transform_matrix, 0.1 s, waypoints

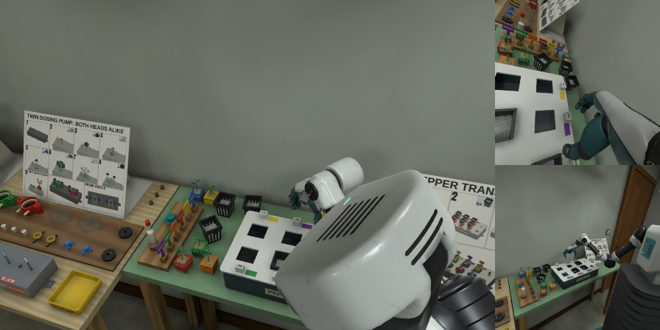R 537 -288 152, -1 1 -100, 99 12 0, 70, tips 15 4 124, 23 89 125, 6 89 125, -10 40 66, -22 39 59. Base. Camera -149 195 997, 71 -33 -63, -46 -89 -6
matrix: -0.122 0.993 -0.006 0.537 0.992 0.122 0.007 -0.288 0.008 -0.005 -1.000 0.152; gripper: 0.070; thumb: 0.015 0.004 0.124; index: 0.023 0.089 0.125; middle: 0.006 0.089 0.125; ring: -0.010 0.040 0.066; little: -0.022 0.039 0.059
base: 0.000 0.000 0.000

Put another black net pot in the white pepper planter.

matrix: 0.030 1.000 -0.003 0.570 1.000 -0.030 0.001 -0.300 0.001 -0.003 -1.000 0.141; gripper: 0.071; index: 0.024 0.090 0.125; little: -0.021 0.040 0.059
base: 0.000 0.000 0.001
